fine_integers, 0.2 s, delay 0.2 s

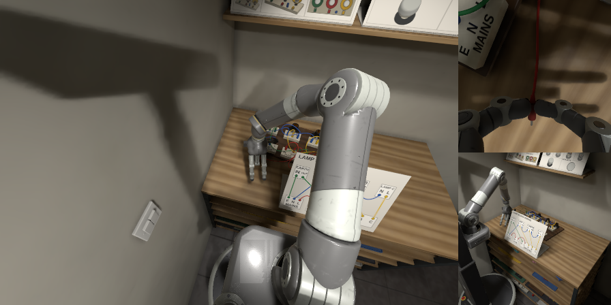R 563 190 49, 1 -2 -100, -95 -32 0, 3, tips 0 -17 157, 30 127 155, 0 10 160, -30 126 156. Base. Head 16 55. Camera 10 175 875, 55 16 -82, 27 -96 0
56341,18980,4868,25458,-18176,271,305,0,-1676,15713,3034,12720,15460,0,959,15974,-3034,12570,15603,0,0,0,2756,9613

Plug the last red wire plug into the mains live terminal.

59615,15837,12337,22104,-18230,4257,0,0,-976,15313,3034,12889,15286,0,-349,15155,-3034,12562,15611,1,0,2,2740,9613
